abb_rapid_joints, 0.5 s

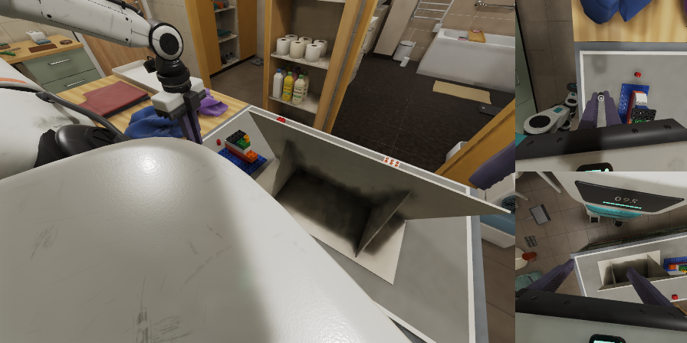R joints 121 14 -66 94 -55 115 -85, 304 -31 392, 0 0 -100, 1 100 0, 128. L joints 36 131 -57 122 113 -64 -67, 218 527 125, 0 0 -100, 88 47 0, 14. Torso joints 404. Base. Head 54 49. Camera 115 64 491, 38 54 -75, 81 -58 0
T_ROB_R: MoveAbsJ [120.7,14.1,-66.0,93.8,-54.5,115.2,-85.1], vmax, fine, tool0;
T_ROB_R: g_MoveTo 128.0;
T_ROB_L: MoveAbsJ [35.8,131.0,-56.8,121.6,113.0,-63.7,-66.8], vmax, fine, tool0;
T_ROB_L: g_MoveTo 14.4;
Set_torso [404.2];
Set_base [0.0,0.0,0.0];
Set_head [54.5,48.7];

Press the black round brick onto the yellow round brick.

T_ROB_R: MoveAbsJ [120.6,14.2,-66.0,93.9,-54.5,115.1,-85.1], vmax, fine, tool0;
T_ROB_L: MoveAbsJ [22.6,118.1,-30.5,114.0,112.1,-75.3,-62.2], vmax, fine, tool0;
T_ROB_L: g_MoveTo 0.4;
Set_head [54.3,48.7];
